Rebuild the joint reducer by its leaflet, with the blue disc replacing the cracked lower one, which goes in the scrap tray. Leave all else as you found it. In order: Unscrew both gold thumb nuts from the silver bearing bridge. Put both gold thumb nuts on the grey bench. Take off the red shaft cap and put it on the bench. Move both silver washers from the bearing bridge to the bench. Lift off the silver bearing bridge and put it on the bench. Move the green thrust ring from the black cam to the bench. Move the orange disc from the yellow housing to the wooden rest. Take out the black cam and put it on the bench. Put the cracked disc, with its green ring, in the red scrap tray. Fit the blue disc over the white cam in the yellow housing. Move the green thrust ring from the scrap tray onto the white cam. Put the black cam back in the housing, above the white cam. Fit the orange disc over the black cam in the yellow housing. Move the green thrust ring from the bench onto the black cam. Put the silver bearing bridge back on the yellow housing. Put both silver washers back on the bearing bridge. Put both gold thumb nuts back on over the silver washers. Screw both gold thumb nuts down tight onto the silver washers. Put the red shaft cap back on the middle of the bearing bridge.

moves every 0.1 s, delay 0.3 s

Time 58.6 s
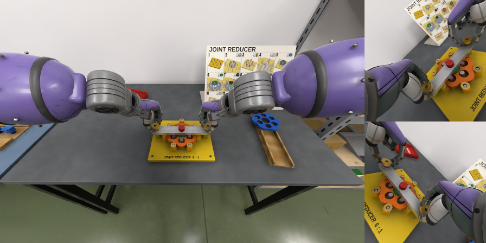C545 R525583325501600500451501587020t515528624i524561625m507566625r490542556e604509277 L476583326500600500481500402020t513471624i523434625m506438624r490457555e402519278 E500545

R504501503500468500500t499526490i497488496m499483493e508532502 L505500502500468501500t511466485
R504501504500466500500t498524492i498490497m500486495e504537506 L504500502500466501500t511467486m500510496
R503500504500461501500t498522492i498491497m500485494e497541510 L504501503500461501500t511470487i498517494m501509496e537500519
R503500504500454501500t497520493i498491497m500486494e488537517 L504501503500454500500t511472489i498516495m501507497e543487519
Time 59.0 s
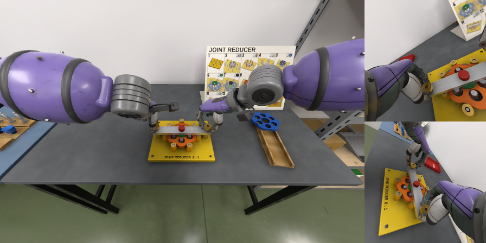C545 R525583325501600500414500552020t515528624i524561625m506565625r489543556e607515277 L476583325500600500532500405019t512470623i524435625m505439624r490457555e413519287 E500545

R503501504500449501500t497519494i498492497m499488495 L504501503500450500500t511474490i498515495m501506498e549474514
R502501504500445500500t497517495 L503501503500446501500t511475491e552470510
R501501504500444500500i498493498m499487495 L502500504500444501500t511476491i497514495e548475506
R500501504500446500500t498518494m499486494 L502500505500445501500t511477492e536491505
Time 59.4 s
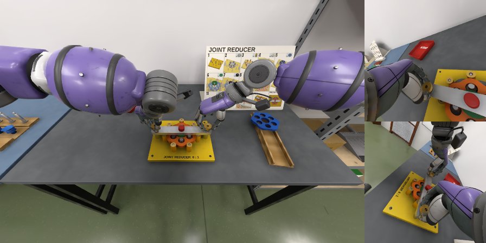C545 R525583325500600500400501493020t515528624i524561625m507566625r489543556e602529283 L476583325501600500581500441019t512470623i524435625m506438624r490457555e429514294 E500545

R499501503499462500500t499521493i498491497m499484494 L501500505500461500500t510476491i497515495e520501504
R499500503499485500500t499523492i498490496m500484493 L500501505500485500500t510473489i498517494m500509496e507503502
R499500503500496500500t499524491i498489496m500483493 Lt510470488i498519494m500510496e502502501
Rt500525491 Lt510469487i498520493m500511496
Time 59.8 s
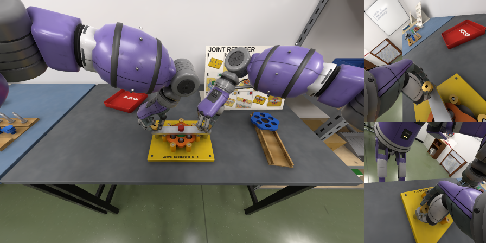C545 R526583326500600500434500425020t514528624i524561625m506566625r489543556e586531293 L476583325500600500599500515020t514470623i523433625m506438624r490457555e442508296 E500545

R498501503t500526491 Lt510468486i497521492m500511495
Rt500522493i498491497m499485494 Lt508473489i497518494m500509496
R498500503t500509498i499496499m500494498 L499500505t504488497i499508498m500504499
Rt500500499i500501500m500501500 Lt500501500i501500500m500499500
